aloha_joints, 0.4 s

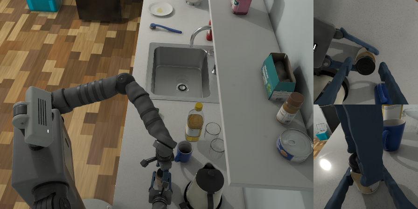R joints 24 51 -36 117 -101 50 -52, 497 -89 35, 31 86 -41, 94 -34 0, 55. L joints 105 1 -103 83 -102 95 -131, 494 -96 93, 0 0 -100, 0 100 0, 68. Camera 276 -660 1338, 19 60 -78, 96 -26 3
[1.835, 0.023, -1.806, 1.441, -1.773, 1.661, -2.287, 0.55, 0.421, 0.887, -0.629, 2.042, -1.770, 0.872, -0.912, 0.44]

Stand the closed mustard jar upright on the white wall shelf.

[1.928, 0.190, -1.734, 1.628, -1.774, 1.672, -2.022, 0.81, 0.434, 0.893, -0.626, 2.054, -1.777, 0.881, -0.890, 0.36]
